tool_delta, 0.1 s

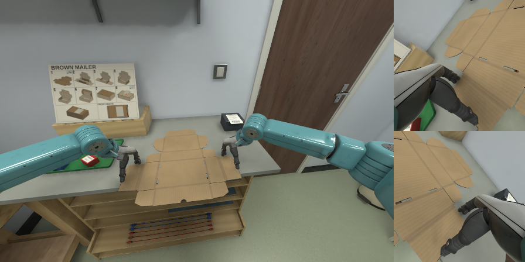R 150 441 424, 5 98 -17, -37 17 91, 93, tips 15 -8 124, 21 97 127, 4 101 126. L -277 442 366, -2 99 -17, -14 -17 -98, 94, tips 15 8 124, 21 -101 126, 5 -101 126. Base. Head -7 34. Camera 1350, 0 56 83, 100 0 0

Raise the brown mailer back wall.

R498508481503518506494t500505501i500503499m500498500 L531509487501499520502t500501500i500498500m499498500 B500500500
